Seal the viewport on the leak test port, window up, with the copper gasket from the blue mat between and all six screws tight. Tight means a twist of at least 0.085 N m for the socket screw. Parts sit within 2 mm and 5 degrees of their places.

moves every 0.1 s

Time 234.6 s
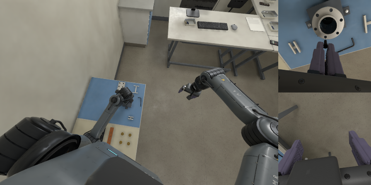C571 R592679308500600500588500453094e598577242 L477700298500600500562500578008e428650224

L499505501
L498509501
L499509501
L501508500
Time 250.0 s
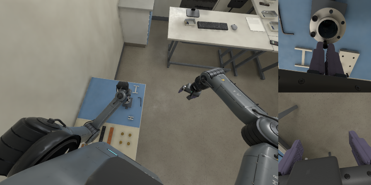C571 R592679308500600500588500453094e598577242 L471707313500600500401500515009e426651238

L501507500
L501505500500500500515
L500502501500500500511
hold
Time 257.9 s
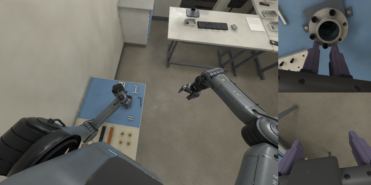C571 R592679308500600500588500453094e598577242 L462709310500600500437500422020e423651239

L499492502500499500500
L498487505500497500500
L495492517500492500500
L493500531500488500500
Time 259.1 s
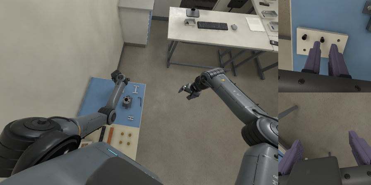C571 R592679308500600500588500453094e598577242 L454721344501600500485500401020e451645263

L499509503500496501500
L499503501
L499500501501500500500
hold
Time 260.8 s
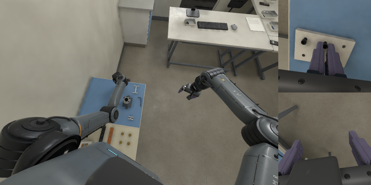C571 R592679308500600500588500453094e598577242 L454728345500600500488500401009e454644265

hold
L500495500
L500487500500499500500
L500479496500497500500
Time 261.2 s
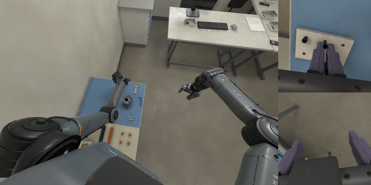C571 R592679308500600500588500453094e598577242 L454726344500600500488500401009e453644264

L501472488500493500500
L503468478499490500500e471510486
L505467469499488500500e447512484
L507469461499487500500e431510484
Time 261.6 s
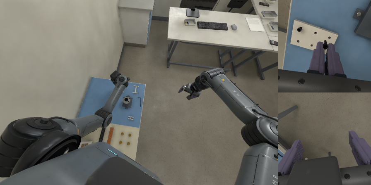C571 R592679308500600500588500453094e598577242 L455711336500600501503501400009e440649258

L508473454499487499500e431504484
L508477451499487499500e441499481
L508481451499487500500e453496478
L508486453498488500500e465495477
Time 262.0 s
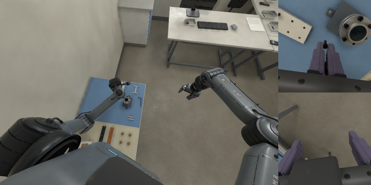C571 R592679308500600500588500453094e598577242 L458700316499600501522501403009e413649249

L507491459499489499500e476496478
L505498470500491499500e486497483
L503506481500494500500e496500487
L502508491499497500500
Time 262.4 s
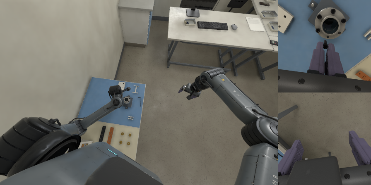C571 R592679308500600500588500453094e598577242 L461699302500600500535500406009e406648242

L501504496
hold
hold
hold
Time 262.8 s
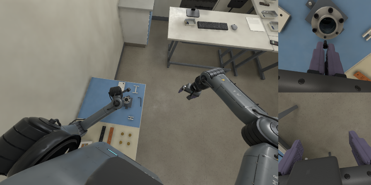C571 R592679308500600500588500453094e598577242 L461700301500600500536500407009e407648240

L500505501
L500510501
L501510500500499500500
L501509500
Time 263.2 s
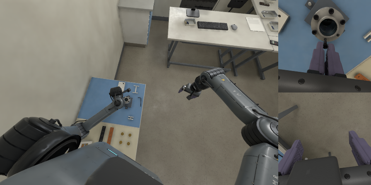C571 R592679308500600500588500453094e598577242 L461704301500600500536499407009e410649238

L500508500
L500507500
L500504499
hold
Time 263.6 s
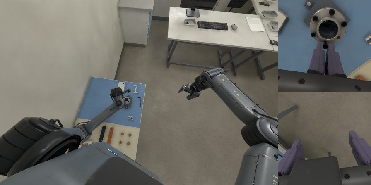C571 R592679308500600500588500453094e598577242 L461706301500600500536499407009e414649236

hold
hold
L500503501
L500507501
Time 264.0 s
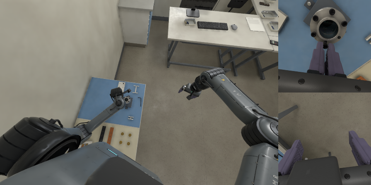C571 R592679308500600500588500453094e598577242 L461707301500600500536500407009e414650235

L500507500
L500505499500500500515
L499503500501500500511
hold
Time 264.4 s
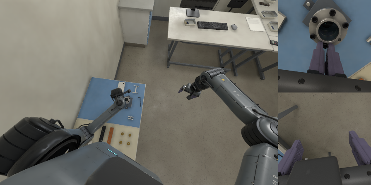C571 R592679308500600500588500453094e598577242 L461709301501600500536500407009e418650233

L499501500500500501500
hold
hold
L501499501
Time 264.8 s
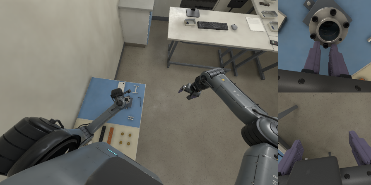C571 R592679308500600500588500453094e598577242 L461709301500600500536500407020e417650233

L500492502
L499486506500498500500
L497489520500494500500
L497497534500490500500
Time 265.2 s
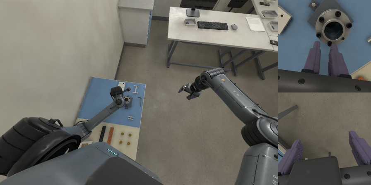C571 R592679308500600500588500453094e598577242 L460705305500600500540500409020e414650239

L497504544500487499500
L495508551500486500500
L495512553500485500500
L495514553501485500500
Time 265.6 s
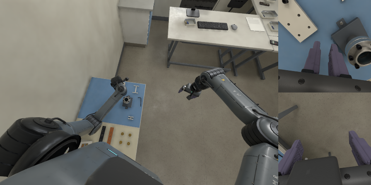C571 R592679308500600500588500453094e598577242 L458708324500600500556500417020e430650251

L495517549500485500500
L495519547500486501500
L496520540501488501500
L497520531501490501500
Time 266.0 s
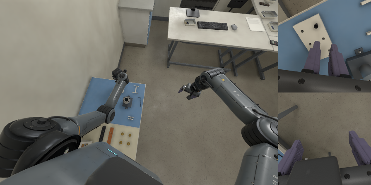C571 R592679308500600500588500453094e598577242 L456716345500600499573499432020e450645266

L498519519501492501500
L499515512501494500500
L499509505501497500500
hold
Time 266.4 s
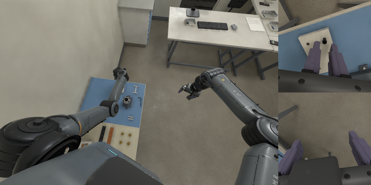C571 R592679308500600500588500453094e598577242 L456723353500600499580499440020e455640273

hold
hold
L498505501
L498510501
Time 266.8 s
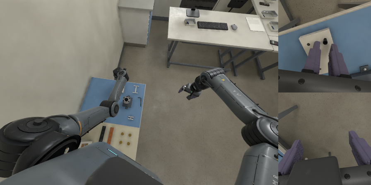C571 R592679308500600500588500453094e598577242 L455724353500600500580500440020e455640273

L500510500
L502507500
L501504500
L500501500
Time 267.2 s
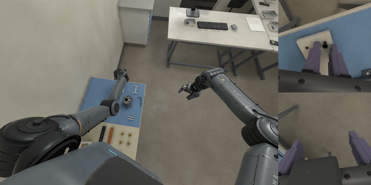C571 R592679308500600500588500453094e598577242 L456728353500600500580500440020e455640274

hold
L500500500500500500480
hold
hold
hold
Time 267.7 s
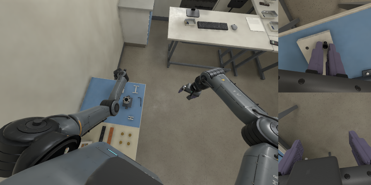C571 R592679308500600500588500453094e598577242 L456727353500600500580500440009e455640274

hold
hold
L500499500
L500491500
L500483498500499500500
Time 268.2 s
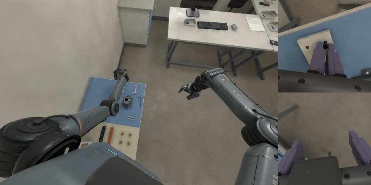C571 R592679308500600500588500453094e598577242 L456726353500600500580500440009e455640273

L501476490500496500500
L504472479499493500500e488511481
L507471468499491500500e477515477
L508472461500489500500e459516477
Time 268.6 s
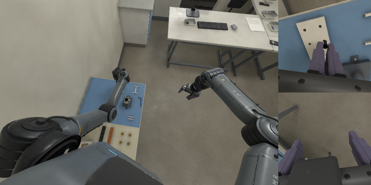C571 R592679308500600500588500453094e598577242 L457716347500600500584500446009e450645265

L510474456500489500500e439514480
L510478451499489500500e431508483
L510482448498489499500e438502483
L511484448498489499500e450500480
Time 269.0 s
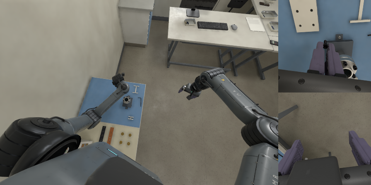C571 R592679308500600500588500453094e598578242 L461704327499600502592501461009e423649256

L511486448498489500500e460498478
L510488450499489500500e467496478
L509492456499490500500e475496483
L507498463499492500500e482496490
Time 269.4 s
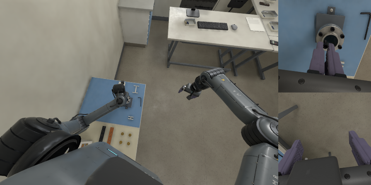C571 R592679308500600500588500453094e598577242 L466698305500600501597500477009e408648248

L505504475500494500500e492498492
L503508485500496500500e500501491
L502506493e502502494
Le501501499
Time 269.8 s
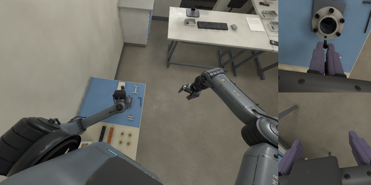C571 R592679308500600500588500453094e598577242 L468700295500600500599500485009e406647245

L500500501
hold
L500501500
L499505501
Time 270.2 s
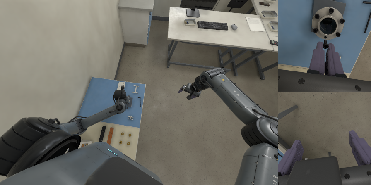C571 R592679308500600500588500453094e598577242 L468700295500600500599500485009e406647245

L499510502
L500510500
L501508499
L500508500
